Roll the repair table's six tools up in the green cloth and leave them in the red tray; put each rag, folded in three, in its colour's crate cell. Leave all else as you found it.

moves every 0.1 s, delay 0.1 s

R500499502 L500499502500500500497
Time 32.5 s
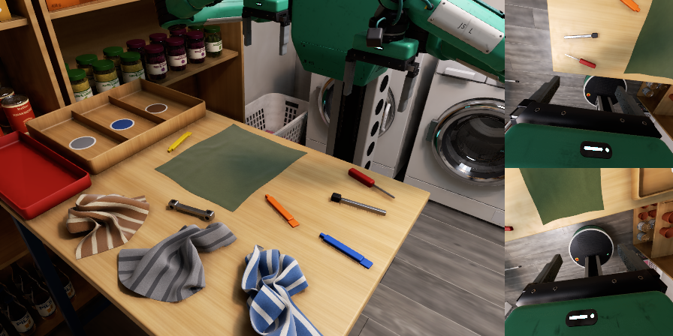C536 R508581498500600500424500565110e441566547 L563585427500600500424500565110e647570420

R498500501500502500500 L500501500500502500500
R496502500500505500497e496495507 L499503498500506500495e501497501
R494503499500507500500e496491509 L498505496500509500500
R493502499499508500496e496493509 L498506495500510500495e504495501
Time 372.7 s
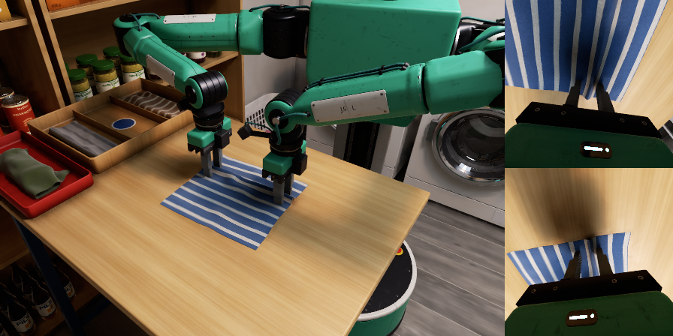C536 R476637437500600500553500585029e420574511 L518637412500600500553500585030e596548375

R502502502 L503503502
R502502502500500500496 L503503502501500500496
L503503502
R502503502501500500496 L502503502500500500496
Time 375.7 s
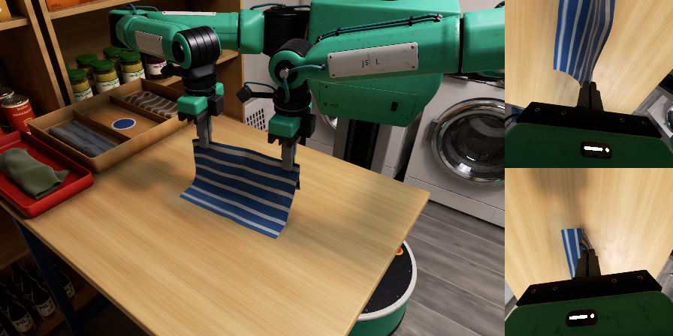C536 R474610426500600500541500591002e420567501 L519611406500600501541499591002e605535376

R496475473500493500500 L501475485500493500500
R497477471500492501500e504489473 L501478485500492500500
R497479470500491501500e505489473 L500480484500491500500
R496481470500492500500e506490474 L500480483499491500500
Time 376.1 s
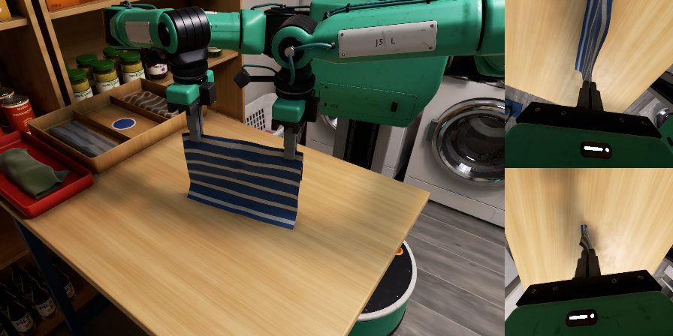C536 R472599413500600500531500595002e422563489 L519600399500600501530499595002e609531377

R495481469499491500500e507491474 L499481483499491500500
R496482468499491500500e508494472 L499482483500491500500
R496484467500491501500e509495471 L498484482500491500500
R495486466500491501500e511494470 L498486481500491500500
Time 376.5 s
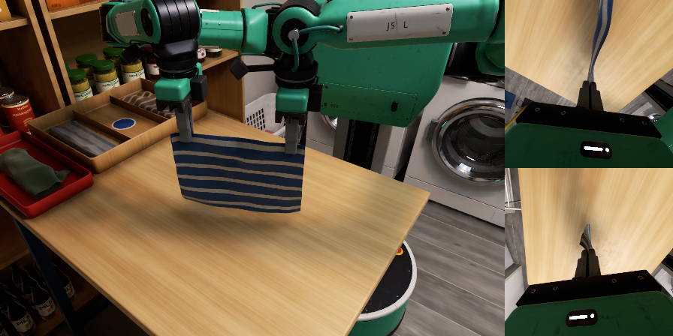C536 R470591399501600500518500598002e425559478 L518591391501600501517499599002e610527378

R495489466499491500500e511494473 L498489482499491500500
R496491466499490500500e512489475 L497490482499490501500
R498494465499490501500e515484473 L496493481500490501500
R499496463499490501500 L497497480500490500500
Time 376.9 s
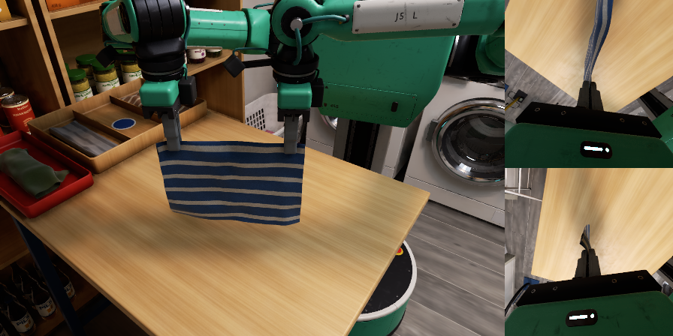C536 R467586384501600501503499600002e430555466 L517586382500600500503500600002e610526378

R498497460500489500500 L496498479500489500500
R496497458500489500500 L494497477499489500500
R497497459499489501500 L494497477499489500500
R498497461499489501500 L495497479500489500500e490503502
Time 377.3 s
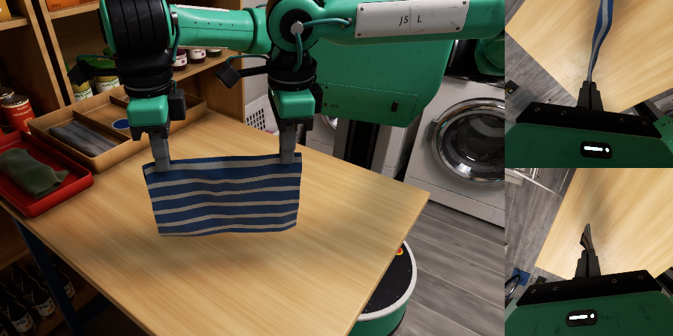C536 R466585366501600501487499599002e439552452 L514585372500600501487499599002e607528378

R498496464499490501500 L496496482500490500500e490502503
R498496468499491501500 L497496483499491501500e491504501
R498497474499493500500 L497498486499492501500e492505501
R499498480499494500500 L498498490500494500500
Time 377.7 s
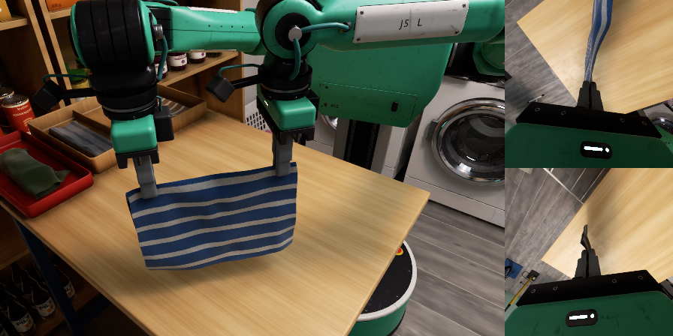C536 R465584350500600501472499596002e450550439 L512584363500600501472500596002e604528379

R500499489 L500498495
hold
hold
hold
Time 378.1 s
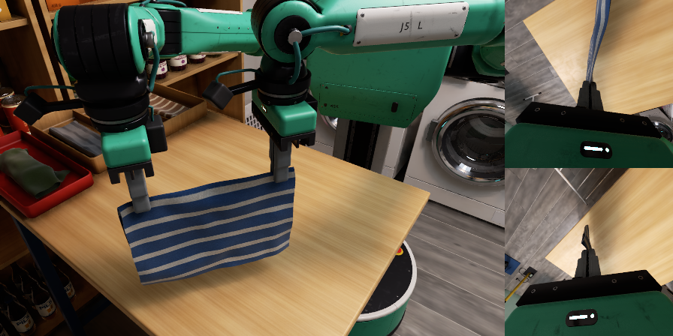C536 R464584344500600500467500594002e455550434 L511584360500600501467499594002e603529380

hold
hold
B500500495
B500500486
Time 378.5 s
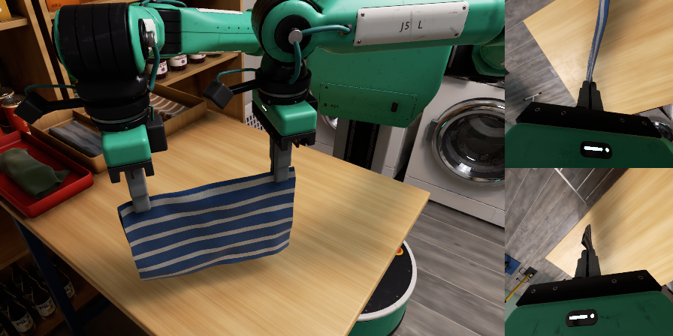C536 R464584344500600500467500594002e455550434 L511584360500600501467500594002e603529380

B499500476
B499500466
L500499502 B499500458
B499500450
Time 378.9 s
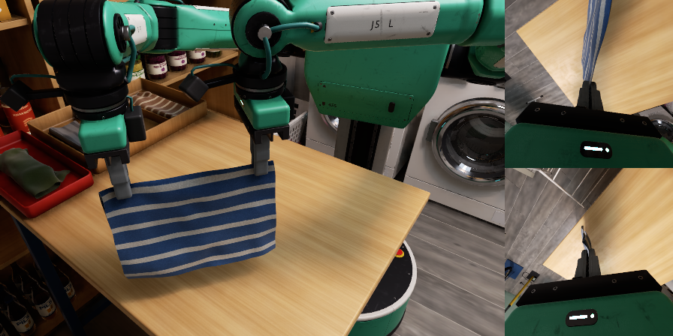C536 R454584353500600500474500596002e450550444 L502584366500600501474499596002e594529379

B499499443
B499499436
B498500431
B498500426
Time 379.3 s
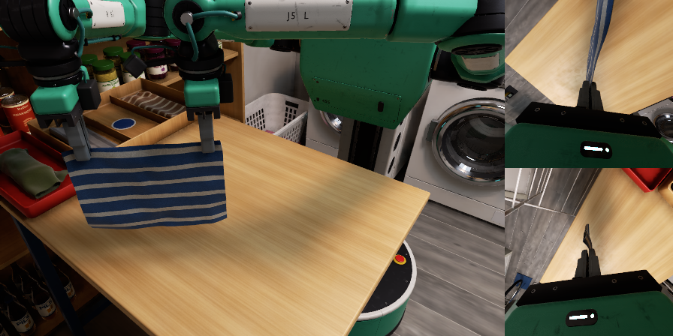C536 R430584378500600500490500600002e442550468 L480584383500600501490499600002e573529380

B498499423
B498499421
B498500421
B498500421
